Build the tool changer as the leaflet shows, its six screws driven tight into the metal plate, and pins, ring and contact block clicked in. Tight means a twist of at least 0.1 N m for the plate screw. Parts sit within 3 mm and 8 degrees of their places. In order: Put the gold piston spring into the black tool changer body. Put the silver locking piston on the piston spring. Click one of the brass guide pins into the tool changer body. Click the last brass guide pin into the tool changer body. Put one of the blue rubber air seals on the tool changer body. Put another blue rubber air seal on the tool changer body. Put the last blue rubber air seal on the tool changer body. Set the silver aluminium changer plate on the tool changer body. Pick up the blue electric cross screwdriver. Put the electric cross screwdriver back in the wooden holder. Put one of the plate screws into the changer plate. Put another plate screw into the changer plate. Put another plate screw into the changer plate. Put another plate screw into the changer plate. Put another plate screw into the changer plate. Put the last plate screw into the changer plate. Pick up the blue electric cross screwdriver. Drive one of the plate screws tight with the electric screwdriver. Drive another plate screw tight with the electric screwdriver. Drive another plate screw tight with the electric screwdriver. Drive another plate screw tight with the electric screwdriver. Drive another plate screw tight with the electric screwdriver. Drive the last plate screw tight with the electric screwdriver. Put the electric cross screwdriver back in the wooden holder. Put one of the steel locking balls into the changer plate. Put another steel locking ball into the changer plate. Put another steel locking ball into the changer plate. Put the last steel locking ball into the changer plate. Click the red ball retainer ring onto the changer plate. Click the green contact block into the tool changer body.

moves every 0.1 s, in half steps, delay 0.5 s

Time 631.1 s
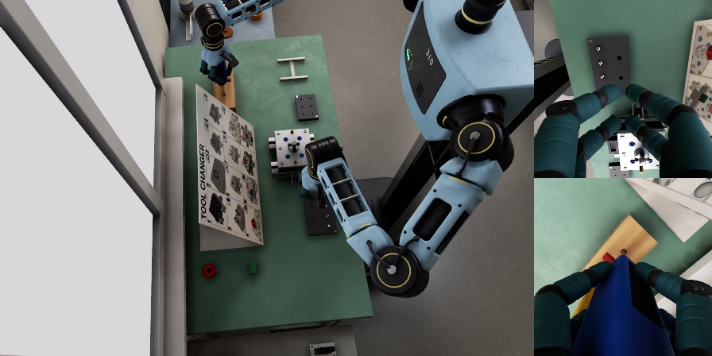C566 R457765459499600499431498428018t520484629i519518630m481517630r481483630e529698482 L530764355500600496400501502003t519510631i519490631m481491631r481510631e561699287

R504510498
R506510499
R507510500
R504508501
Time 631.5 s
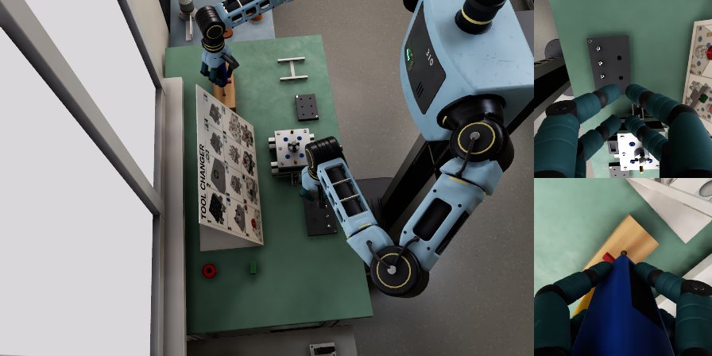C566 R457767459499600499431498428018t520484629i519518630m481517630r481483630e529699481 L530764355500600496400501502003t519510631i519490631m481491631r481510631e561699287

R504508501
R503506500
R502506501
R503508500
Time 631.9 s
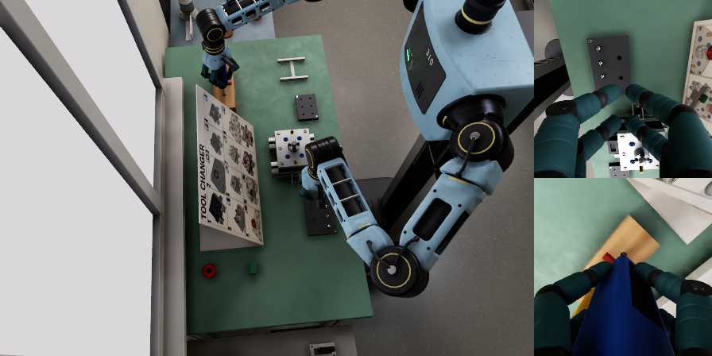C566 R457769459499600499431498428018t520484629i519518630m481517630r481483630e529700480 L530764355501600496400501502003t519510631i519490631m481491631r481510631e561699287

R503508500
R503508500
R502508501
R502508501
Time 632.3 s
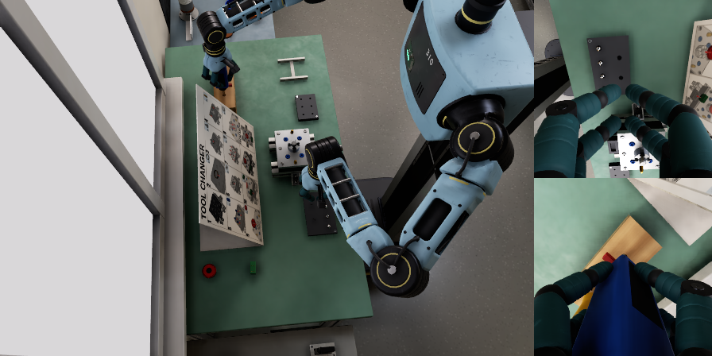C566 R457771459499600499431498428018t520484629i519518630m481517630r481483630e529701479 L530764355500600496400501502003t519510631i519490631m481491631r481510631e561699287

R503508500
hold
R504496501
hold
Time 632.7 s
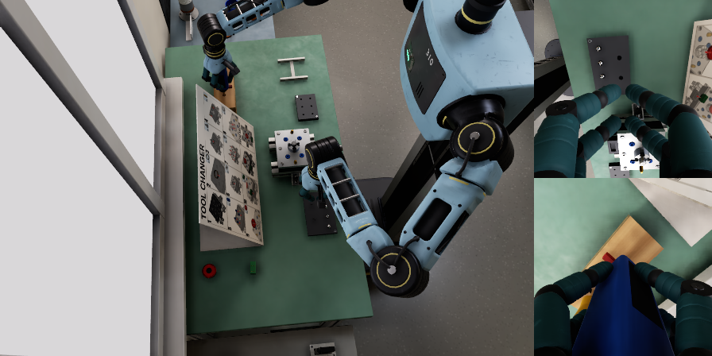C566 R457773458499600499431498428018t520484629i519518630m481517630r481483630e529701478 L530764355500600496400501502003t519510631i519490631m481491631r481510631e561699287

hold
hold
hold
hold
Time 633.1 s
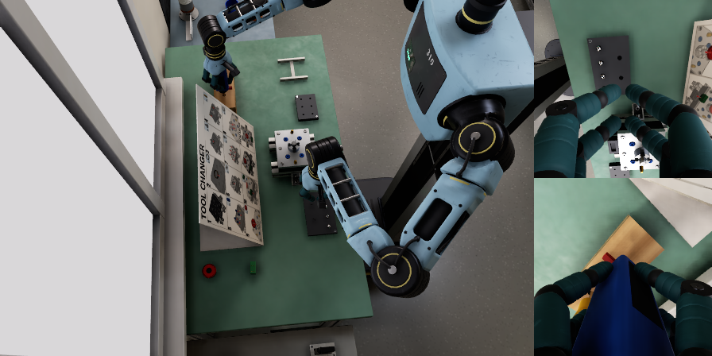C566 R457774458498600499431498428018t520484629i519518630m481517630r481483630e529702477 L530764355500600496400500502003t519510631i519490631m481491631r481510631e561699287

R503498500t499515494i500474488m500475488r500525488
Rt500503499i500495498m500495498r500505498
Rt500498500i500502500m500502500r500498500
Rt499496500i500504500m500504500r500497500
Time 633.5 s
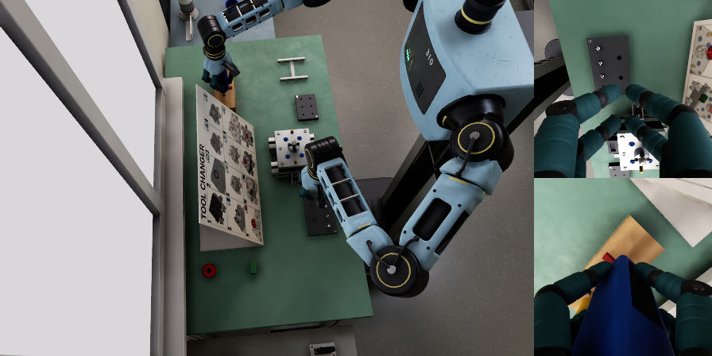C566 R457774459499600499431498428018t520484629i519518630m481517630r481483630e529702478 L530764355500600496400501502003t519510631i519490631m481491631r481510631e561699287

Rt499492500i500508500m500509500r500491500
Rt499481501i500518500m500519500r500481500
Rt499479501i500519500m500521500r500479500
Rt499488501i500511500m500512500r500488500
Rt499498501i500503501m500504501r500496501
Rm500499501r500501501
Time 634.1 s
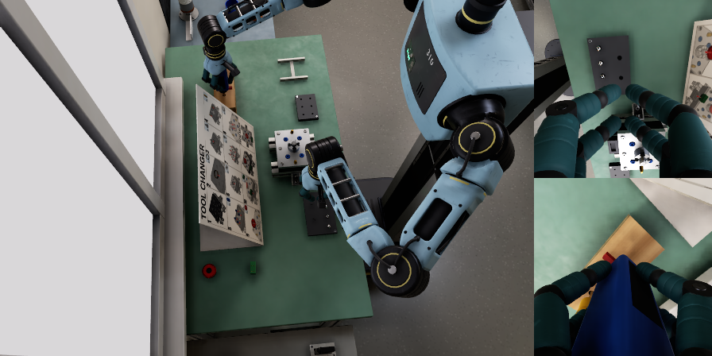C566 R457774458498600499431498428024t521481629i519521630m481520630r481480630e529702478 L530764355500600496400501502003t519510631i519490631m481491631r481510631e561699287

hold
Ri500499500m500499500r500501500
hold
hold
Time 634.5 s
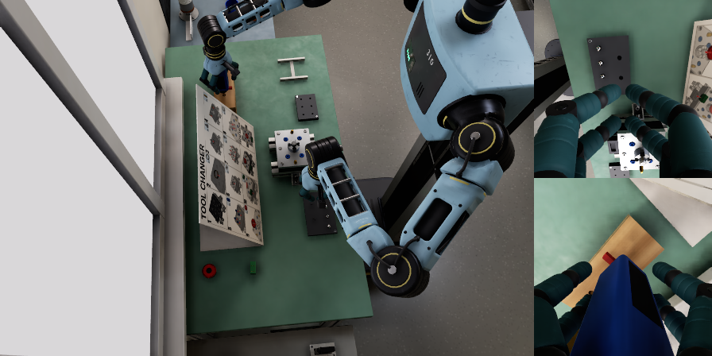C566 R457774458498600499431498428058t519463631i519537631m481538631r481462631e529702478 L530764355500600496400501502003t519510631i519490631m481491631r481510631e561699287

hold
hold
R501500498
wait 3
R504488501
R504474501
R504446501
R503422502
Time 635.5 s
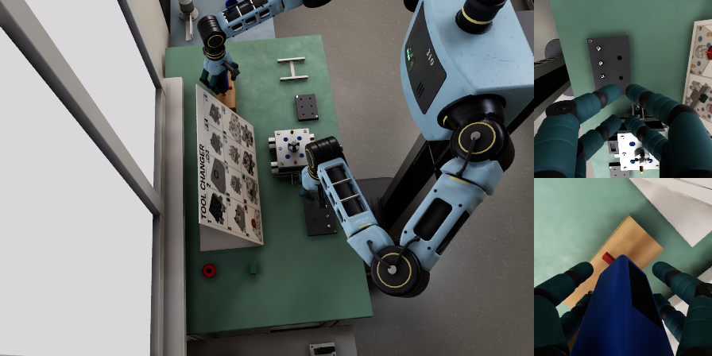C566 R456774458499600499431498428056t519464631i519536631m481536631r481464631e529702477 L530764355500600496400501502003t519510631i519490631m481491631r481510631e561699287

R506404502
R508396499
R516396499
R524404501498498499500
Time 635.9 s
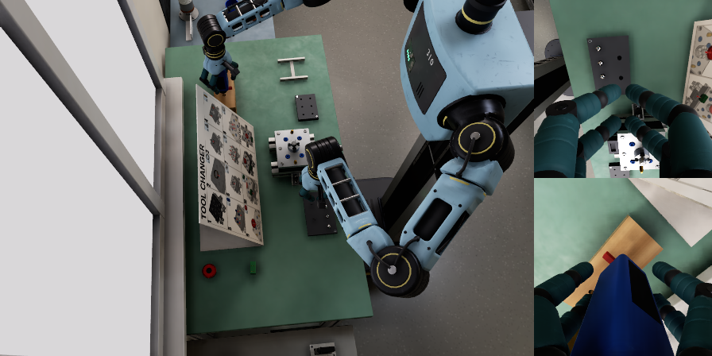C566 R456772458498600499431498428056t519464631i519536631m481536631r481464631e529700479 L530764355501600496400501502003t519510631i519490631m481491631r481510631e561699287

R537428500500486497500
R550458500500472497500
R557482498500460497500
R559496494500456497500e526496539
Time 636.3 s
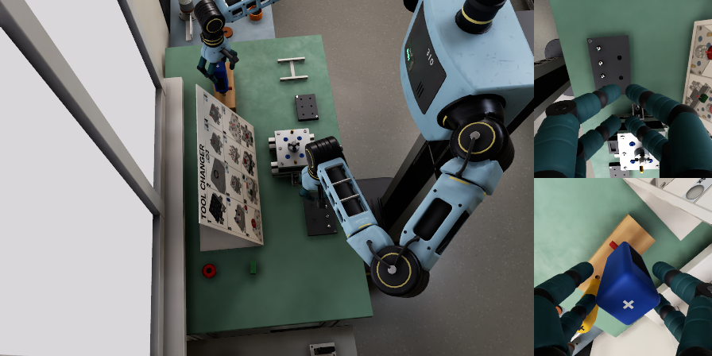C566 R457755458498600499431498428056t519464631i519536631m481536631r481464631e530695486 L530764355500600496400501502003t519510631i519490631m481491631r481510631e561699287

R560502493500454497500
R560504493500454497500
R560504493500454497500
R559502492498454499500
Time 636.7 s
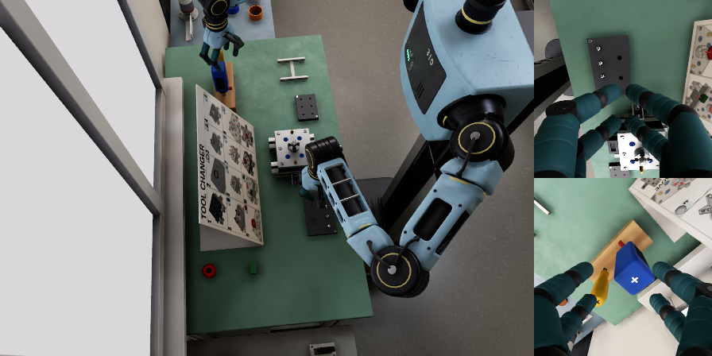C566 R463744458498600499438498421056t519464631i519536631m481536631r481464631e533693493 L530764355501600496400501502003t519510631i519490631m481491631r481510631e561699287

R559502492498456499500
R559502492498456499500
R559504494500454497500
R558502496500454497500
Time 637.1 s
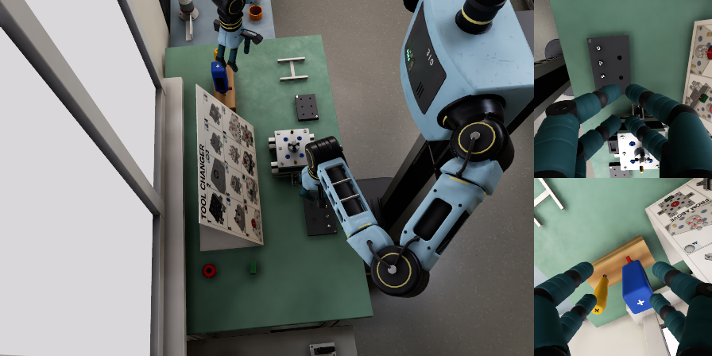C566 R473744457499600499462498408056t519464631i519536631m481536631r481464631e538693500 L530764355501600496400501502003t519510631i519490631m481491631r481510631e561700287

R558504496501454498500
R559504494501456498500
R559508494500456500500
R559512494498456499500
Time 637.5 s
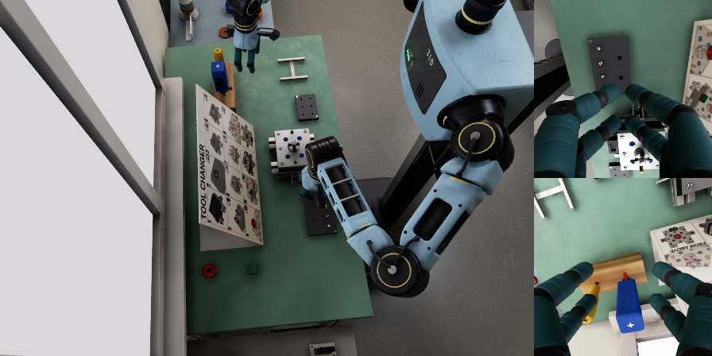C566 R482745455499600498488498401056t519464631i519536631m481536631r481464631e543692505 L530764355501600496400501502003t519510631i519490631m481491631r481510631e561700287

R558518496500454497500
R555520496500454497500
R554518495500456497500
R555518494500456500500
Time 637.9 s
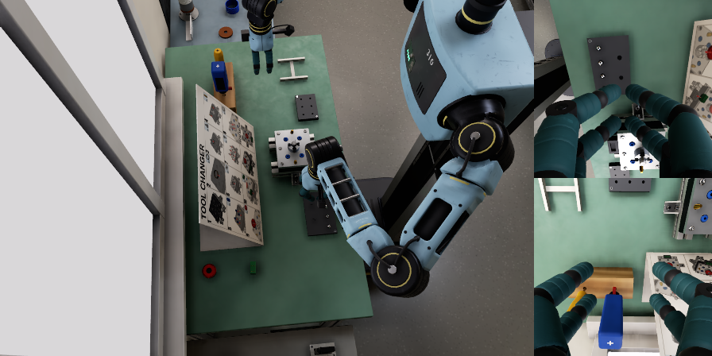C566 R492746454500600499516499401056t519464631i519536631m481536631r481464631e548691509 L530764355501600496400501502003t519510631i519490631m481491631r481510631e561700287

R555518494500456500500
R558520493500454500500
R558522496500454497500
R558522496500456497500
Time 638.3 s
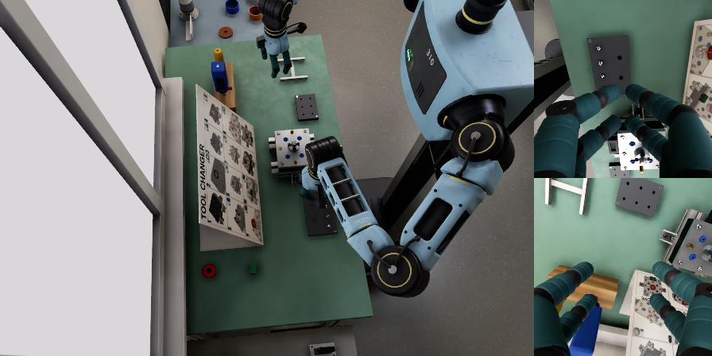C566 R502749452501600498542498409056t519464631i519536631m481536631r481464631e552691512 L530764355500600496400501502003t519510631i519490631m481491631r481510631e561700287

R557520498498456499500
R555520496500456500500
R554520495500458500500
R548518493500462500500
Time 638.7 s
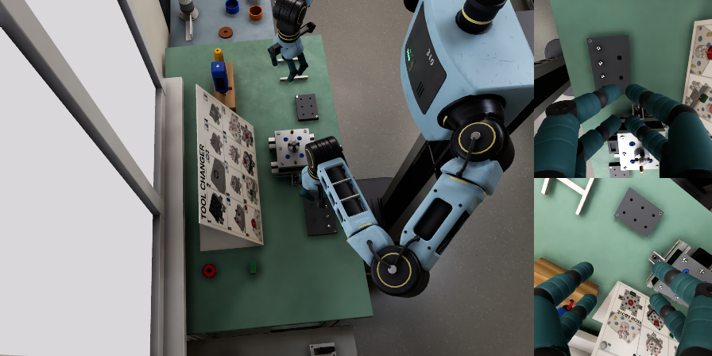C566 R511752451501600499565498424056t519464631i519536631m481536631r481464631e556690515 L530764355501600496400501502003t519510631i519490631m481491631r481510631e561700287

R541516496500468500500
R532512497501474498500
R523508500501480498500
R516504499500488500500
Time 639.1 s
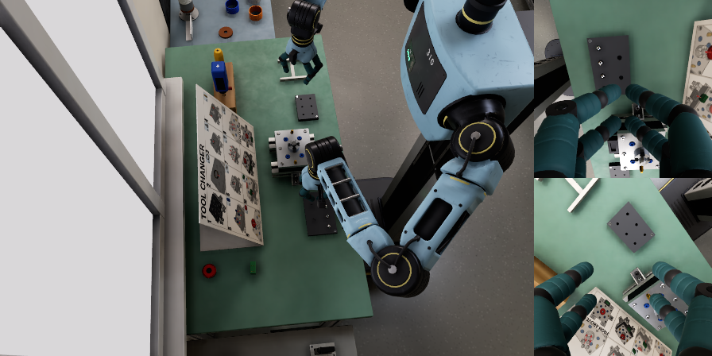C566 R521756450502600499583498444056t519464631i519536631m481536631r481464631e560690517 L530764355501600496400501502003t519510631i519490631m481491631r481510631e561700287

R510500500500494500500
hold
R503498500
hold
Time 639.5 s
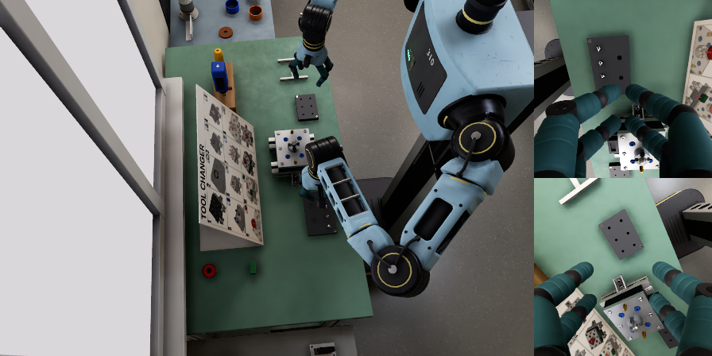C566 R528759449502600500592498461056t519464631i519536631m481536631r481464631e561690518 L530764355500600496400501502003t519510631i519490631m481491631r481510631e561700287

hold
hold
hold
Lt500508503i500492503m500492503r500508503
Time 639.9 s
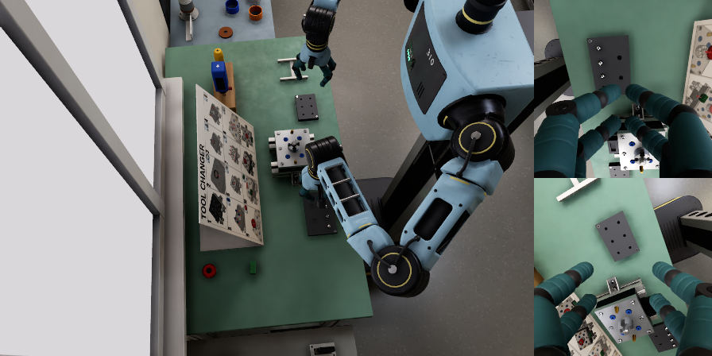C566 R529759449503600500594498465056t519464631i519536631m481536631r481464631e562690518 L530764355500600496400501502003t519510631i519490631m481491631r481510631e561700287

Lt500524505i500475505m500473506r500526506
Lt500538504i500461505m500462505r500542504
Lt500540500i500459500m500453499r500540500
Lt500533495i500467496m500467496r500535495
Lt500521495i500476495m500476495r500523495
Li500485496m500488496
hold
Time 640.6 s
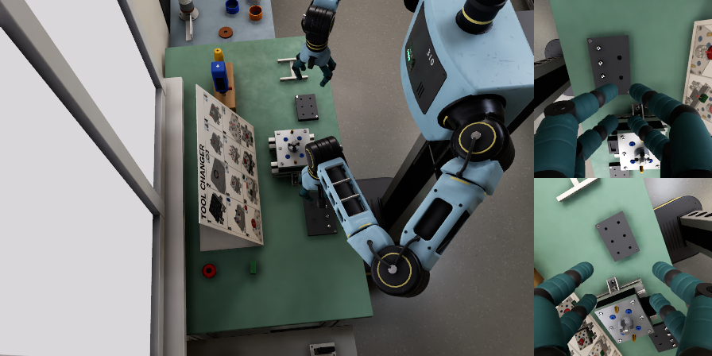C566 R529759449503600500593498465056t519464631i519536631m481536631r481464631e562690518 L530764355500600496400501502030t519524635i519478635m481478635r481523635e561700287

L503500500t500496500i500503499m500503499r500496499
L505506496t500489499i500511499m500511499r500489499
L509514492t500489500m500512500
L515528486t500490499i500510499m500511499r500490499
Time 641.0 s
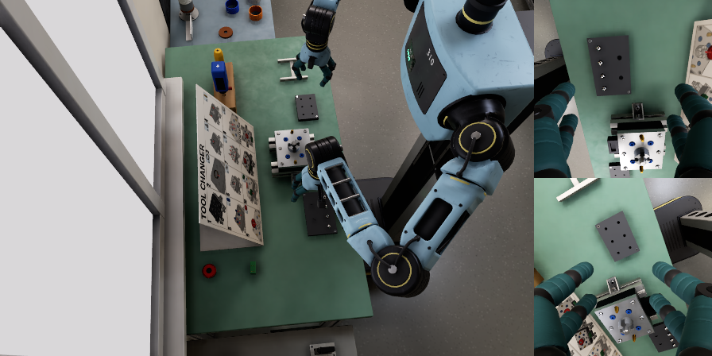C566 R529759449503600500593498465056t519464631i519536631m481536631r481464631e562690518 L530764355500600496400501502108t519563632i519439633m481438633r481562633e561700287

L521540478500498500500t500489500i500511500m500511500r500489500
L525552474t500488496i500512496m500511496r500488497
L527560470t500488490i500512491m500512491r500488492
L530564470502498501500t500484483i500515485m500515485r500486486
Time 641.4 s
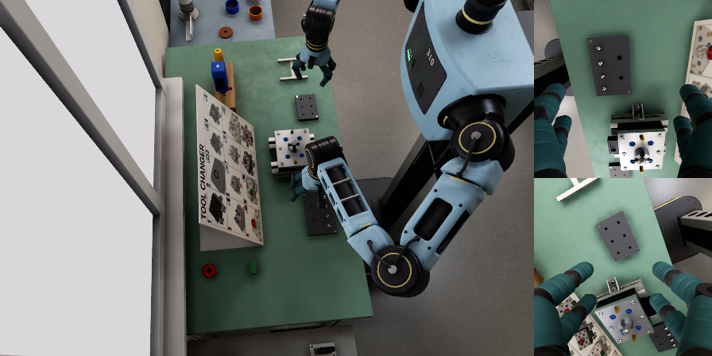C566 R529759449503600500593498465056t519464631i519536631m481536631r481464631e562690518 L530764355500600496400501502100t519558631i519442632m481441631r481558632e561700287

L533566470t500486484i500516484m500516484r500484483
L534566471500498500500t500489488i500513487m500513487r500487486
L533566472500498500500t500491493i500509491m500509491r500490490
L529568474500496500500t500492496i500508494m500508494r500492494
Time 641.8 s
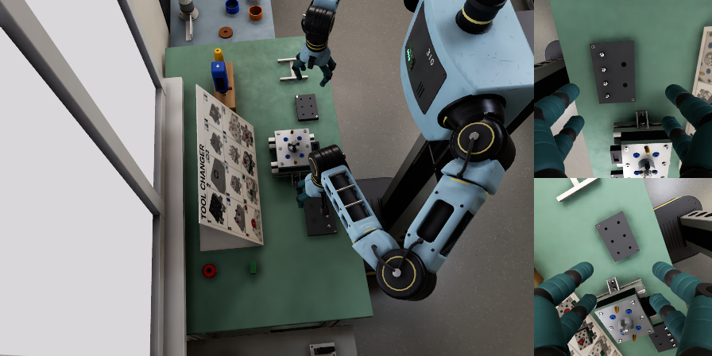C566 R529759449503600500593498465056t519464631i519536631m481536631r481464631e562690518 L534772351501600496400501501073t519544629i519455630m481454630r481546630e566701285

L527570478t500497499i500507497m500507497r500493497
L522566481t500497499i500502498m500502498r500498498
L519562484t500499500i500501499m500501499r500499499
L513552490t500497499i500503498m500503498r500497498
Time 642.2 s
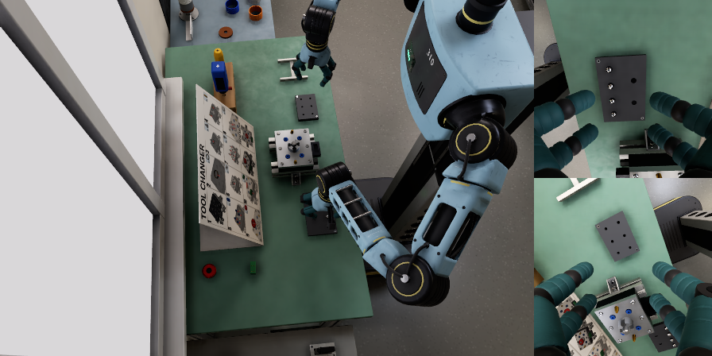C566 R529759449503600500593498465056t519464631i519536631m481536631r481464631e562690518 L539784346501600496400501500039t519527612i519472613m481472613r481529614e571703283

L510544493502498501500t500499500i500501500m500501500r500499500e498510509
L506532495t500498499i500503499m500503499r500497499
L504520495t500500501i500500501m500500501r500500501
L502510497i500501501m500501501r500499501
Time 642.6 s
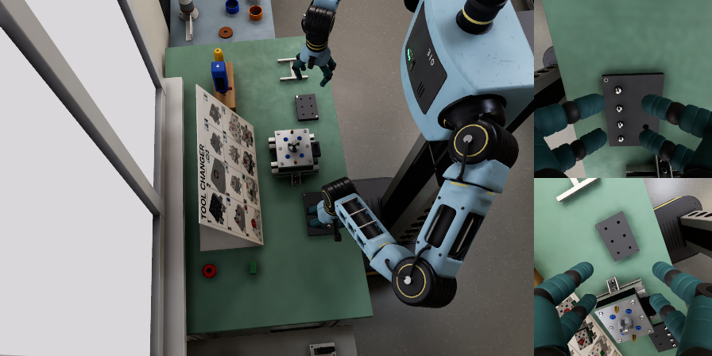C566 R529759449503600500593498465056t519464631i519536631m481536631r481464631e562690518 L543796342501600496400501498028t519522609i519478609m481478609r481522609e573706284

L503504500
hold
hold
hold
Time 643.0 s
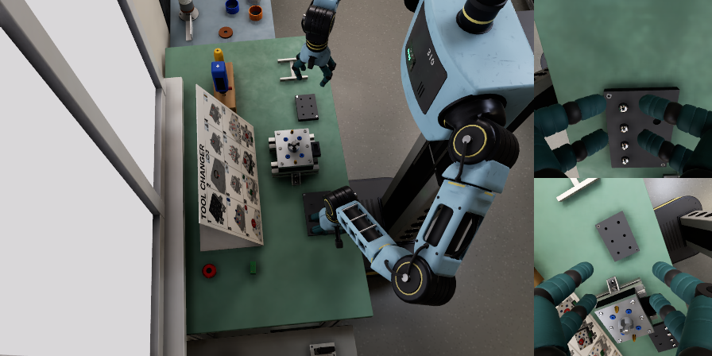C566 R529759449503600500593498465056t519464631i519536631m481536631r481464631e562690518 L544803341501600497400501497024t519520609i519480608m481480608r481521608e573708285

L501500498
L501504498
L501508496
L502512497
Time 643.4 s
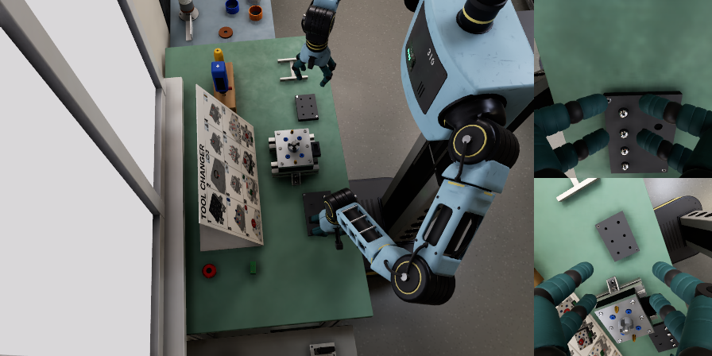C566 R529759449503600500593498465056t519464631i519536631m481536631r481464631e562690518 L544804341501600497400501497024t519520610i519480609m481480609r481520609e573708285

L502516497
L502520497
L501520498
L503518500
L503516500
L503512500
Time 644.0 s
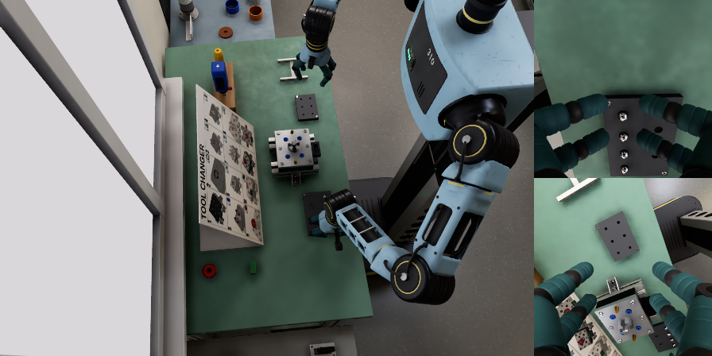C566 R529759449503600500593498465056t519464631i519536631m481536631r481464631e562690518 L544806340501600497400501498024t519520610i519480609m481480609r481520609e573709286

L501510498
hold
L501502498
hold
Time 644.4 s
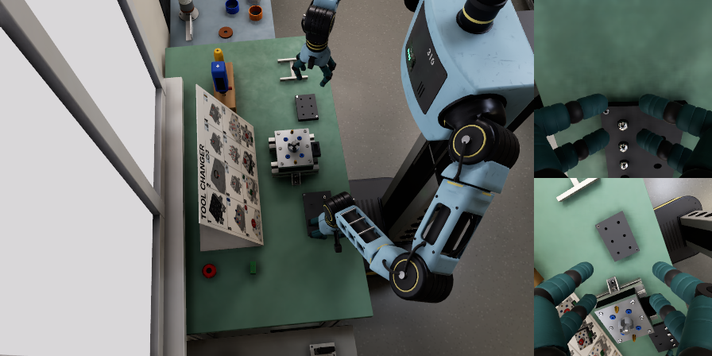C566 R529759449503600500593498465056t519464631i519536631m481536631r481464631e562690518 L544809340501600497400501497024t519520610i519480609m481480609r481520609e573710287

hold
L502500501
hold
L500500503
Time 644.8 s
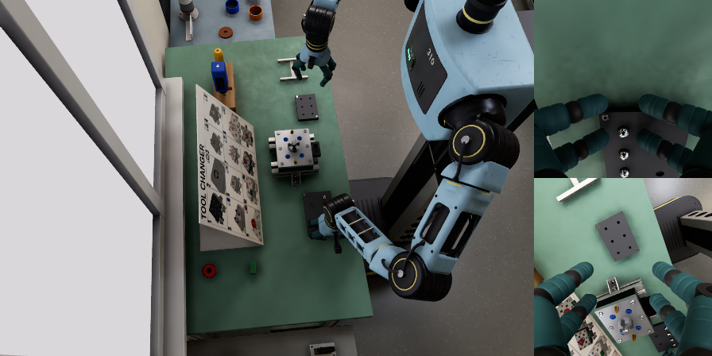C566 R529759449503600500593498465056t519464631i519536631m481536631r481464631e562690518 L544811340501600497400501497024t519520610i519480609m481480609r481520609e573711288

hold
L502500501
hold
L503502500
hold
L503502500
L503502500
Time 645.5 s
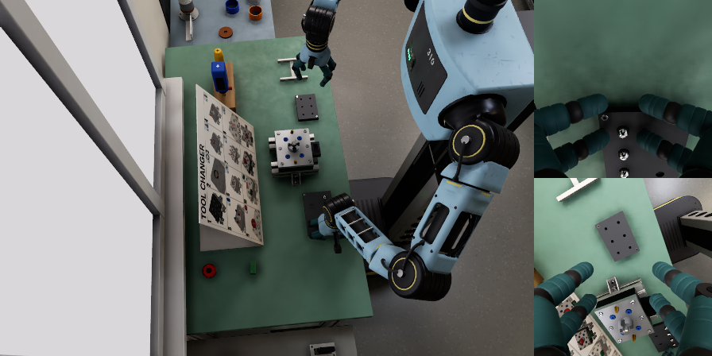C566 R529759449503600500593498465056t519464631i519536631m481536631r481464631e562690518 L544811340501600497400501497024t519520610i519480609m481480609r481520609e573711288

hold
L500502500
L500502500
L503500500
hold
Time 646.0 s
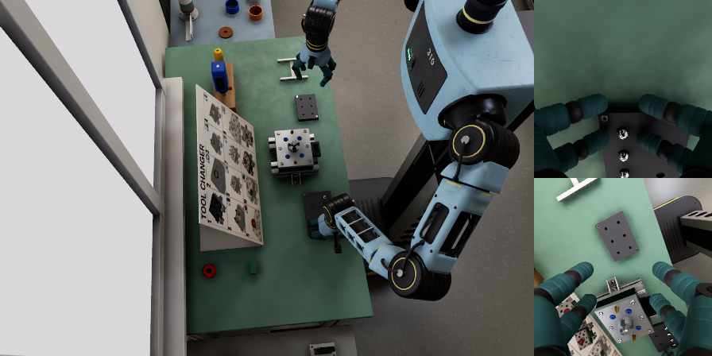C566 R529759449503600500593498465056t519464631i519536631m481536631r481464631e562690518 L544812340501600497400501497024t519520610i519480609m481480609r481520609e573711288

hold
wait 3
Lt500497500i500503500m500503500r500498500
L500500500t500494500i500505500m500505500r500495500
Li500505500m500505500r500495500
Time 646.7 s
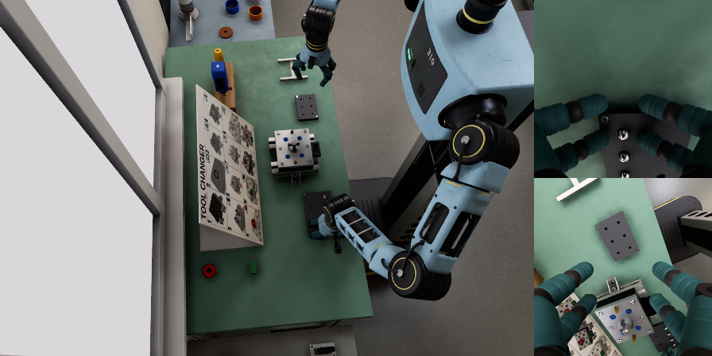C566 R529759449503600500593498465056t519464631i519536631m481536631r481464631e562690518 L544812340501600497400501497024t519520610i519480609m481480609r481520609e573712288

Lt500494500i500505500m500505500r500495500
Lt500494500i500505500m500505500r500495500
Lt500494500i500505500m500505500r500495500
Lt500494499i500505500m500505500r500495500
Lt500494499i500505500m500505500r500495500
Li500505500m500500499r500500499
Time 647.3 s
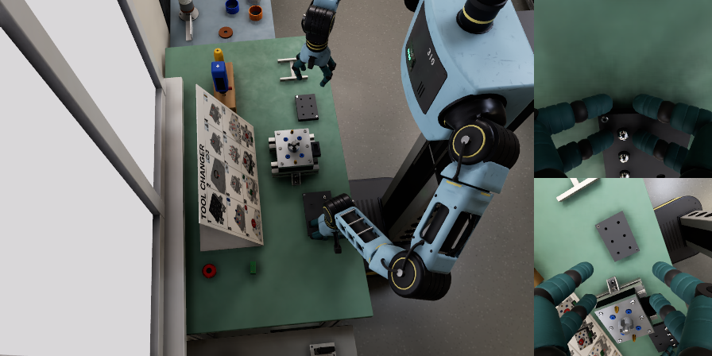C566 R529759449503600500593498465056t519464631i519536631m481536631r481464631e562690518 L544812340501600497400501497013t519514610i519485609m481485609r481515609e573712288

Li500505500m500499500r500501500
Lt500500499i500502498m500503498r500497498
hold
Lt500499498i500502497m500505498r500495498
